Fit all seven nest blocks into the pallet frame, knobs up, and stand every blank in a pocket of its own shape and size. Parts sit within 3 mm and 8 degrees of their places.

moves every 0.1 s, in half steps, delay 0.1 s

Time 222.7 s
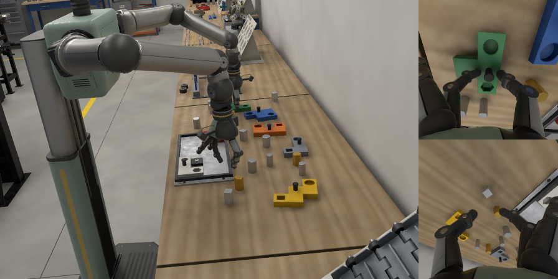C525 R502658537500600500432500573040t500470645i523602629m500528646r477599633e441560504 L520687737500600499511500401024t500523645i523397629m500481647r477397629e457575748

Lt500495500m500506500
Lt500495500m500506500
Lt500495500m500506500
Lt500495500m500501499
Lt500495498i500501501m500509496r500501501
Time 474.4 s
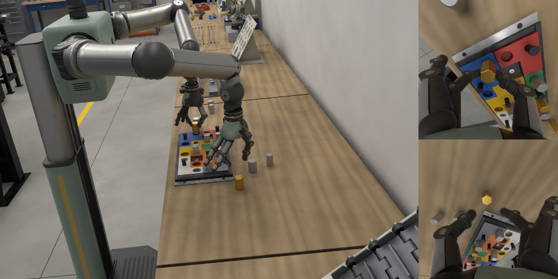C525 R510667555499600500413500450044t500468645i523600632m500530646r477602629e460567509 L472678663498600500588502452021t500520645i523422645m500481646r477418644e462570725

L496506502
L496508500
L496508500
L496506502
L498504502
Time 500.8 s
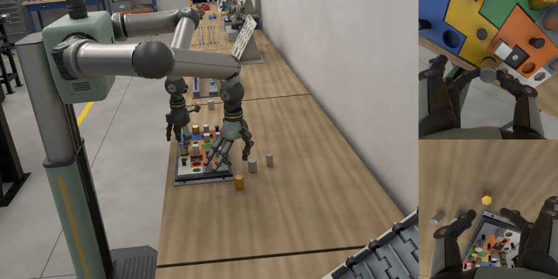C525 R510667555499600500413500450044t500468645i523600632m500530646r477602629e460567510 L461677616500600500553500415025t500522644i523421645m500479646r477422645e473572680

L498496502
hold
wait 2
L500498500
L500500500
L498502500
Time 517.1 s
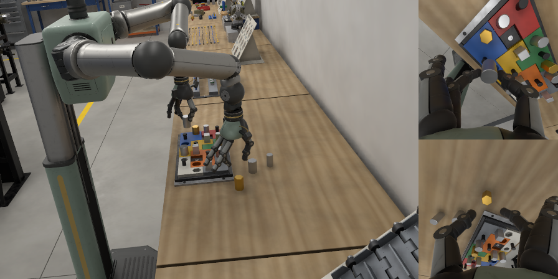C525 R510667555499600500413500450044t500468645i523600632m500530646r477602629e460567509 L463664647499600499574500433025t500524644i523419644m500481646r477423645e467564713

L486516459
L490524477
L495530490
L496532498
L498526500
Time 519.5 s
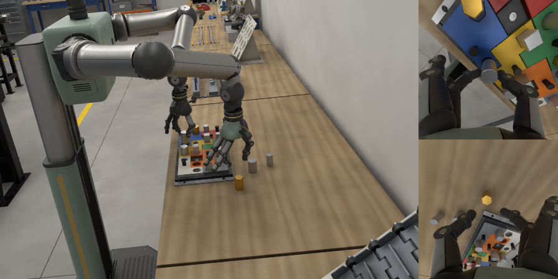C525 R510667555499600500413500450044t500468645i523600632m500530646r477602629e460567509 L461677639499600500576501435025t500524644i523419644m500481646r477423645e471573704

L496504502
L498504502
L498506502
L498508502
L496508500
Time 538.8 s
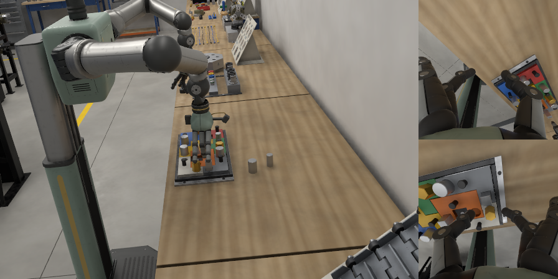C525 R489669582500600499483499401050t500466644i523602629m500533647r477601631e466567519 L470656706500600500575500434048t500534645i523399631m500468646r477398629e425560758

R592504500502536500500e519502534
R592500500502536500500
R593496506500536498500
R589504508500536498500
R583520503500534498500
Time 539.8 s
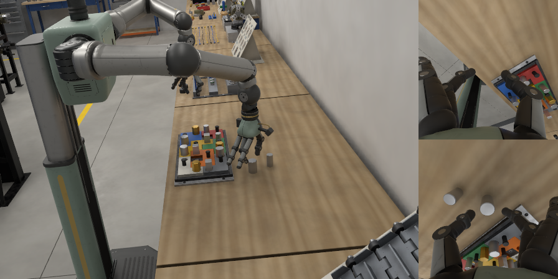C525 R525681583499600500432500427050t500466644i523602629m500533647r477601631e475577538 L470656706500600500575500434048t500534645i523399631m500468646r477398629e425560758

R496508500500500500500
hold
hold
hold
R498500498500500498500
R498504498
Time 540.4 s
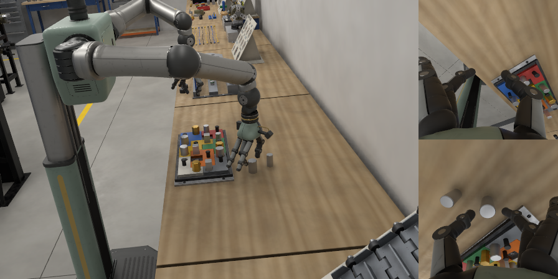C525 R525682583499600500432500427050t500466644i523602629m500533647r477601631e475578538 L470656706500600500575500434048t500534645i523399631m500468646r477398629e425560758

R498508498
R498510500
R498508500
R498506498
R498502498
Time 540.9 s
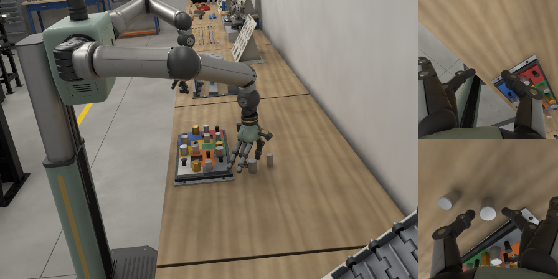C525 R525684583500600500432500427050t500466644i523602629m500533647r477601631e475579539 L470656706500600500575500434048t500534645i523399631m500468646r477398629e425560758

hold
hold
R498502498
R498504496
R498502496498500498500
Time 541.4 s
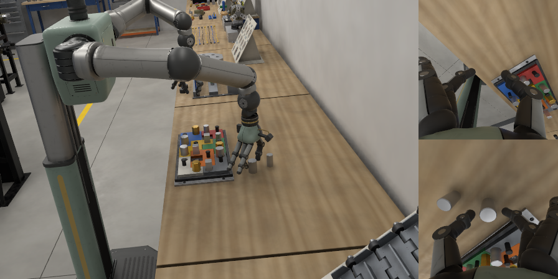C525 R525685583500600500432500427050t500466644i523602629m500533647r477601631e475580539 L470656706500600500575500434048t500534645i523399631m500468646r477398629e425560758

hold
R496498500500500500500
hold
R498498498t500501501m500498500r500502498
Rt500504501m500495500
Rm500495500
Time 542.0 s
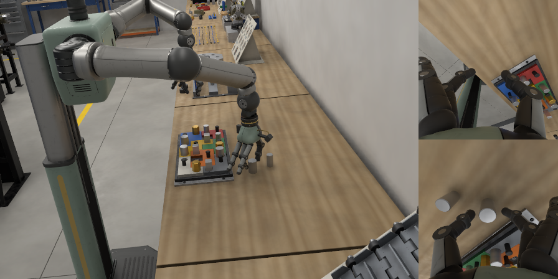C525 R525685583500600499432500427047t500467645i523602629m500531647r477600631e475580539 L470656706500600500575500434048t500534645i523399631m500468646r477398629e425560758

Rt500505500m500494500
Rt500506500m500494500
Rt500506500m500494500
Rt500506500m500494500
Rt500506500m500494500
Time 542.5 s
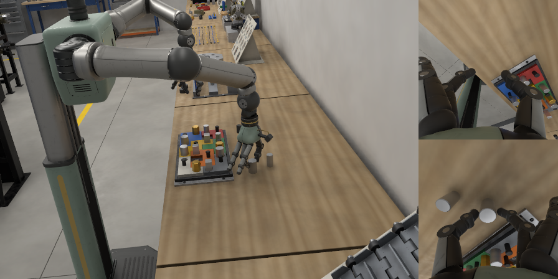C525 R525685583500600499432500427031t500474645i523602629m500523647r477600631e475579539 L470656706500600500575500434048t500534645i523399631m500468646r477398629e425560758

Rt500501500m500494500
Rt500505499m500493498
Rt500513495i500497503m500481492r500499500
Rt500521492i500495504m500471486r500497503
Rt500522491i500494505m500469485r500494504
Rt500523491i500494505m500469485r500495504
Rt500522491i500494505r500494505
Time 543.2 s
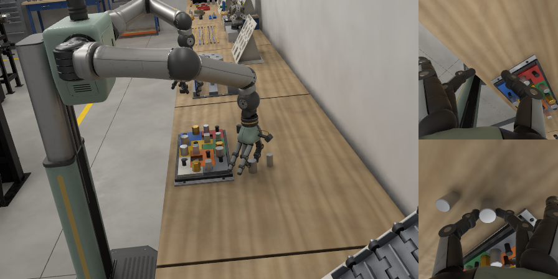C525 R525686583500600499432500427025t500477645i523597633m500520646r477594636e475580539 L470656706500600500575500434048t500534645i523399631m500468646r477398629e425560758

Ri500493505r500493504
Ri500493504r500496503
Ri500493504r500496503
R498494498i500493504r500496503
R500488498i500493504r500499500
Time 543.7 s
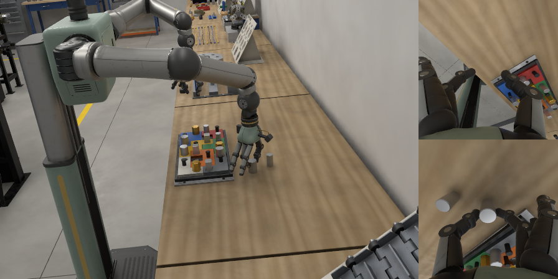C525 R525686583500600499432500427025t500477645i523587640m500520646r477588641e475579539 L470656706500600500575500434048t500534645i523399631m500468646r477398629e425560758

R500476498i500493504r500502499
R498468500i500494503
R496456500
R496448500
R496440500500502500500
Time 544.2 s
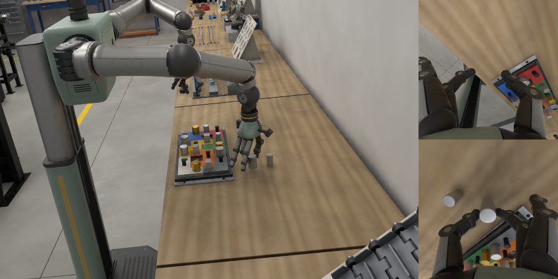C525 R525678583500600499432500427025t500477645i523579645m500520647r477587641e475574537 L470656706500600500575500434048t500534645i523399631m500468646r477398629e425560758

R490434499500504500500
R472442502500504500500e493462485
R450460506500504500500e490458483
R437480512500504500500e490472481
R431492514500504500500e490492481
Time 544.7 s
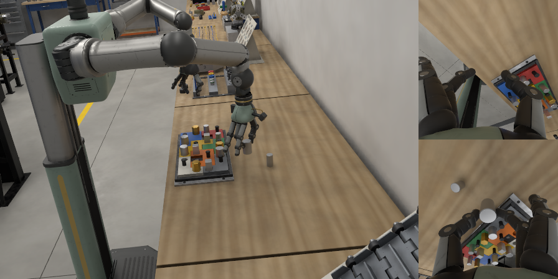C525 R518665585501600499430500429025t500477645i523578645m500520647r477587641e472565531 L470656706500600500575500434048t500534645i523399631m500468646r477398629e425560758

R431500514e492502483
R431500514500504502500e492502483
R431498516e495502488
R431496514500504500500e495502490
R431496514502504500500e495494492
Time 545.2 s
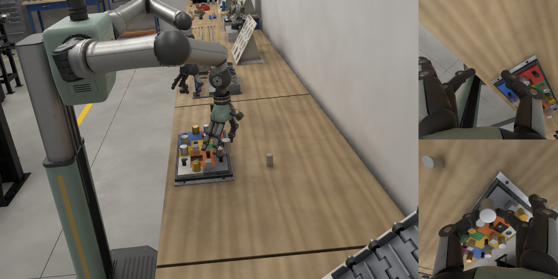C525 R499665589501600499427500431025t500477645i523578645m500520647r477587641e470565527 L470656706500600500575500434048t500534645i523399631m500468646r477398629e425560758

R431500510e498484500
R426500509500502502500e498484502
R429500510500504502500e500496502
R435506510500504500500e502508504
R443514511500504500500e507512507
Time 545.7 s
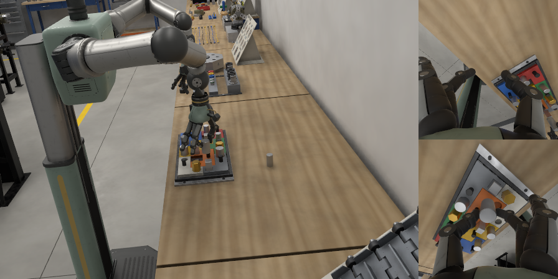C525 R481666592500600500425500434025t500477645i523578645m500520647r477587641e470563526 L470656706500600500575500434048t500534645i523399631m500468646r477398629e425560758

R460530506e507524507
R482538502500502502500e507528507
R494538499e507526505
R500530498e504520504
R498520498e502514504
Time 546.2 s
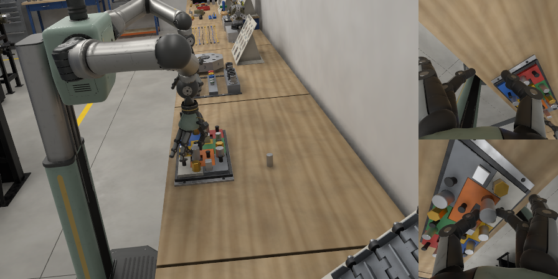C525 R474675593500600500424499436025t500477645i523578645m500520647r477587641e471570528 L470656706500600500575500434048t500534645i523399631m500468646r477398629e425560758

R498510500e502508502
hold
hold
hold
R498498498
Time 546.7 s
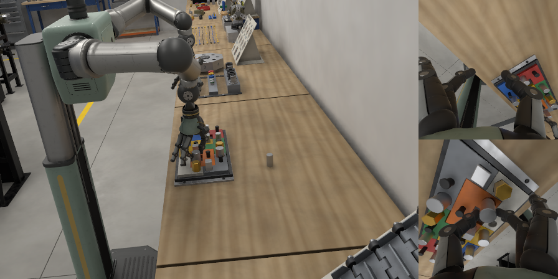C525 R474677594500600500424499435025t500477645i523578645m500520647r477587641e472571529 L470656706500600500575500434048t500534645i523399631m500468646r477398629e425560758

hold
hold
R496498498502500498500
hold
hold
hold
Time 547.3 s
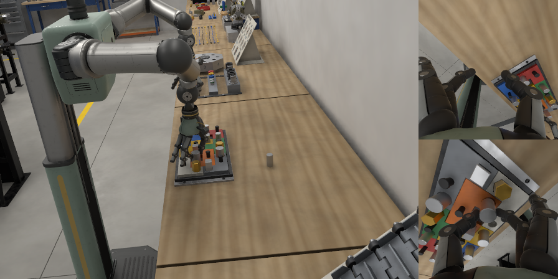C525 R474678593500600500424501435025t500477645i523578645m500520647r477587641e471571528 L470656706500600500575500434048t500534645i523399631m500468646r477398629e425560758

R498498498
R496498498
R494500499
R494502499
R496504498
R496506498
R496506498
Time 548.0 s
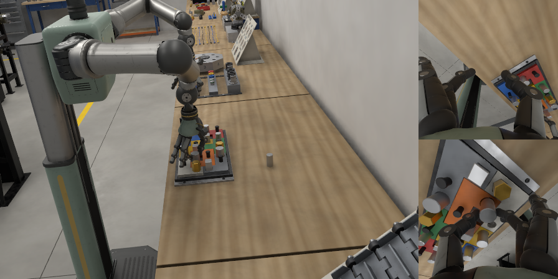C525 R473679593501600500424501435025t500477645i523578645m500520647r477587641e472572528 L470656706500600500575500434048t500534645i523399631m500468646r477398629e425560758

R498506498
R498508498
R498508498
R498506498
hold
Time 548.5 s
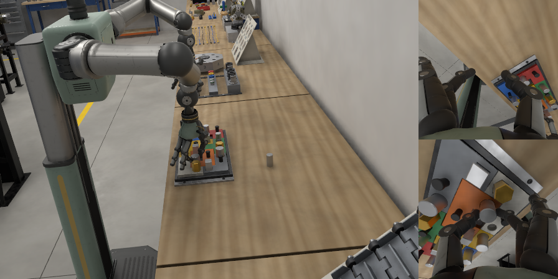C525 R473681593501600500424501435025t500477645i523578645m500520646r477587641e472574529 L470656706500600500575500434048t500534645i523399631m500468646r477398629e425560758

hold
R498498498
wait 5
R496500498t500511497m500483494
Rt500499500m500499500r500501500
Rm500501500
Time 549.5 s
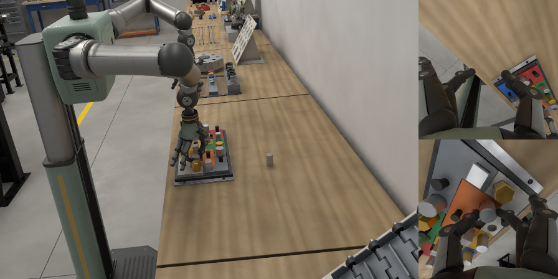C525 R473682593501600500424501435026t500476645i523578645m500520647r477587641e472574529 L470656706500600500575500434048t500534645i523399631m500468646r477398629e425560758

hold
Rt500500499m500501500r500500501
Rm500501500r500498501
Rt500496500i500502499m500505500r500501500
Rt500492500i500513493m500508500r500506496
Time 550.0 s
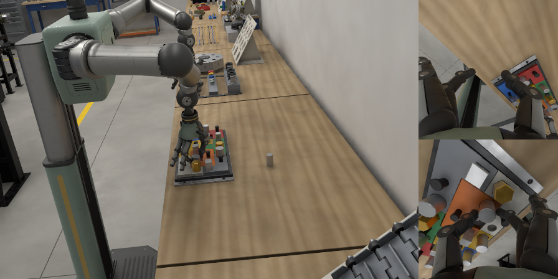C525 R473682593500600500424501435032t500473645i523578645m500523647r477585643e472574529 L470656706500600500575500434048t500534645i523399631m500468646r477398629e425560758

Rt500492500i500516491r500510493
Rt500496500i500515490r500514489
Rt500500501i500512491r500510492
Rt500501500i500509493r500509493
hold
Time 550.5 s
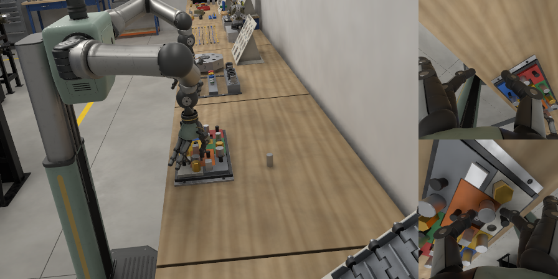C525 R473682593500600500424501435044t500467645i523599632m500529647r477597634e472574529 L470656706500600500575500434048t500534645i523399631m500468646r477398629e425560758

Rt500501500r500506494
R500494500i500501499
R500490500r500503497
R498478498r500502498
R496464496
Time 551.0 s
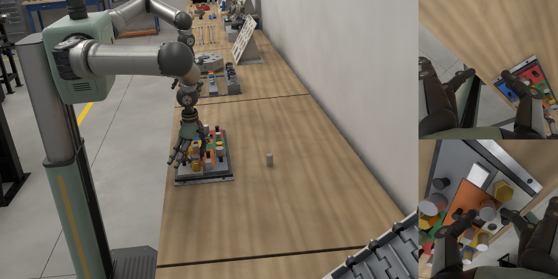C525 R473679594500600500424501435044t500468645i523602629m500530647r477599632e472572528 L470656706500600500575500434048t500534645i523399631m500468646r477398629e425560758

R506454497500502500500
R524450500
R546456500498504500500r500503498
R570474500498508500500
R584490499500508500500r500504496
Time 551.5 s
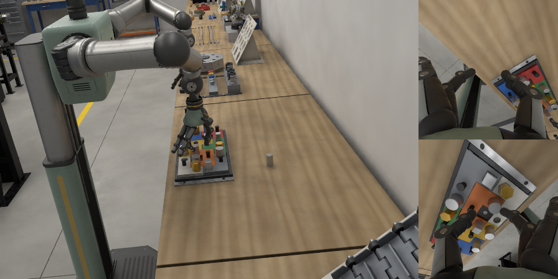C525 R483669594501600500421500438044t500468645i523602629m500530647r477600632e471566528 L470656706500600500575500434048t500534645i523399631m500468646r477398629e425560758

R588496494500508500500e508494517
R588498492500510500500e510496523
R584502495500510500500e513502529
R582502497500508498500
R584498499500508498500
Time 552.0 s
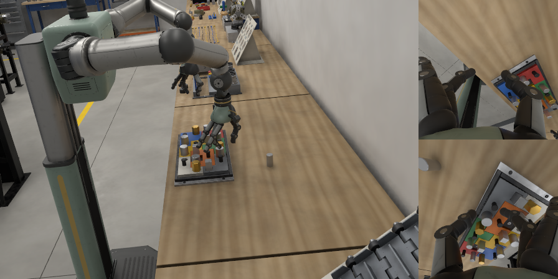C525 R507669593500600499416499445044t500468645i523602629m500530647r477602629e474565535 L470656706500600500575500434048t500534645i523399631m500468646r477398629e425559758

R588494498500510498500
R588494498500510498500
R584496497500508500500
R582500499500508500500
R574514497500510498500
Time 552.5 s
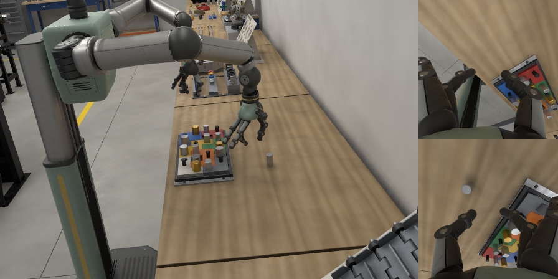C525 R531668593499600499412499452044t500468645i523602629m500530647r477602629e478568550 L470656706500600500575500434048t500534645i523399631m500468646r477398629e425559758

R562534497500510498500
R538544495500508498500
R518546494
R501536494
R495522494500502498500
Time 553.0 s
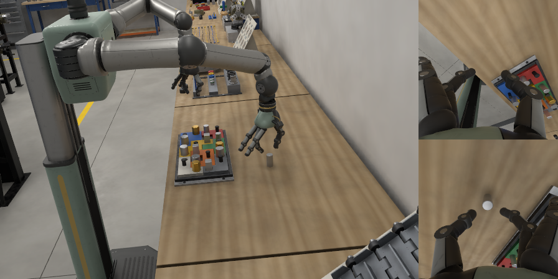C525 R541679592499600499410499457044t500468645i523602629m500530647r477602629e479578561 L470656706500600500575500434048t500534645i523399631m500468646r477398629e425559758

R498510496
hold
R496500498
hold
hold
hold
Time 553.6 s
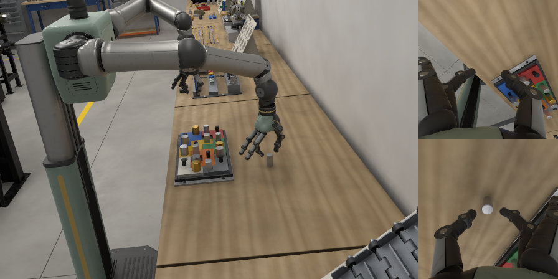C525 R541681592500600499409499458044t500468645i523602629m500530647r477602629e479579561 L470656706500600500575500434048t500534645i523399631m500468646r477398629e425559758

hold
R496498496
hold
hold
R496498498
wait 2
R498504496502500500500
R499510494
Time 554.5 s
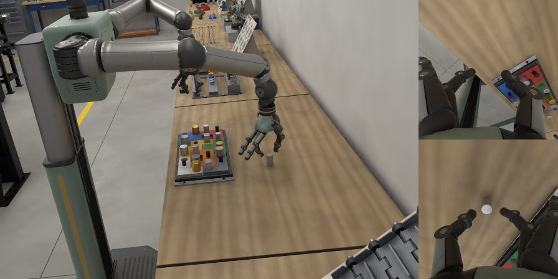C525 R541681592500600499409500458044t500468645i523602629m500530647r477602629e479579561 L470656706500600500575500434048t500534645i523399631m500468646r477398629e425559758

R499516494
R498516496
R498514498
R498510498
R496506498
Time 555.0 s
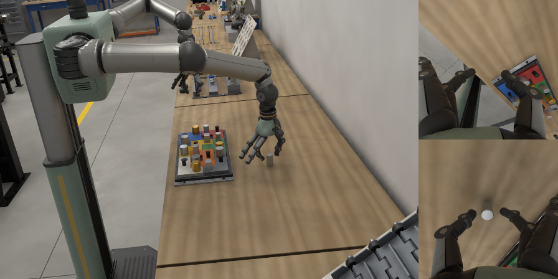C525 R542685592500600500409500458044t500468645i523602629m500530647r477602629e479582562 L470656706500600500575500434048t500534645i523399631m500468646r477398629e425559758

R498502496
R498500496
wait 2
Rt500502500m500498500
Rt500505500m500495500
Rt500505500m500495500
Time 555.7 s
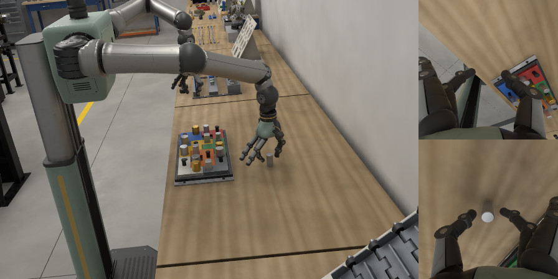C525 R542686591500600500409500458042t500469645i523602629m500529647r477602629e479582563 L470656706500600500575500434048t500534645i523399631m500468646r477398629e425559758

Rt500505500m500494500
Rt500505500m500494500
Rt500505500m500494500
Rt500505500m500494500
Rt500505500m500494500
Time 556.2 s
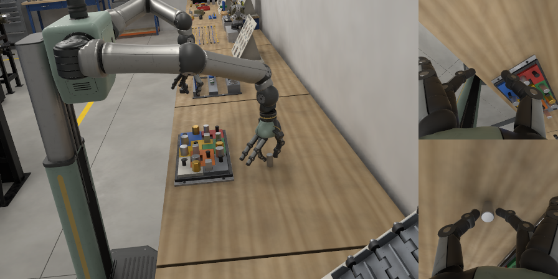C525 R542686591500600500409500458026t500476645i523602629m500520647r477602629e479582563 L470656706500600500575500434048t500534645i523399631m500468646r477398629e425559758

Rt500505500m500494500
Rt500501500m500498499
Rt500508497i500497502m500487495r500497503
Rt500515494i500494505m500476489r500495504
Rt500520491i500494505m500470484r500494505
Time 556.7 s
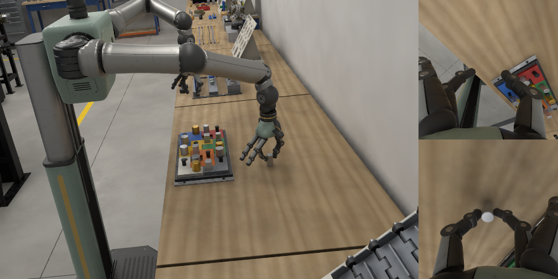C525 R542686591500600500409500458018t500480645i523599632m500516647r477600631e479582563 L470656706500600500575500434048t500534645i523399631m500468646r477398629e425559758

Ri500494505m500471485r500494505
Rt500520492i500494505m500471485r500494505
Ri500493505r500493505
Ri500493504r500493504
Ri500494504r500493504
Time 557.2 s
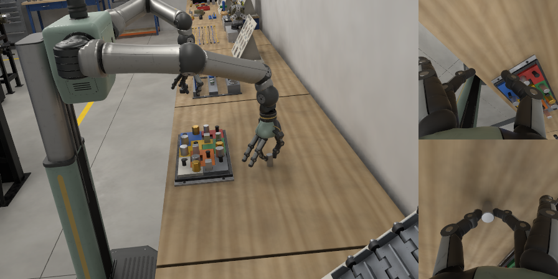C525 R542686591500600500409500458017t500481644i523589639m500515646r477590639e479582563 L470656706500600500575500434048t500534645i523399631m500468646r477398629e425559758

Ri500493504r500493504
Ri500493504r500493504
Ri500496502r500493504
Ri500497501r500494503
hold
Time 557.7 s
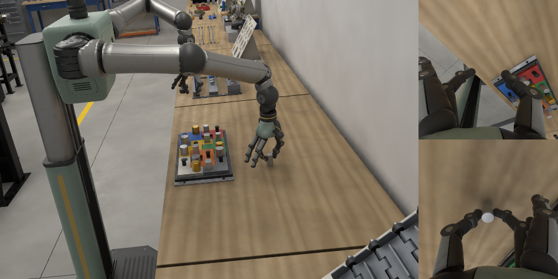C525 R542686591500600500409500458017t500481644i523582644m500515646r477580644e479582563 L470656706500600500575500434048t500534645i523399631m500468646r477398629e425559758

Ri500497501
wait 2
R498494496
R498490496
R498484496
R496478498
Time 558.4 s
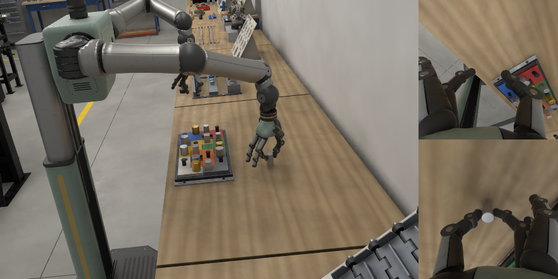C525 R542684591500600500409500458017t500481644i523579644m500515646r477578645e479581562 L470656706500600500575500434048t500534645i523399631m500468646r477398629e425559758

R492470499
R486462499
R476460500
R462462503500502500500
R448464507
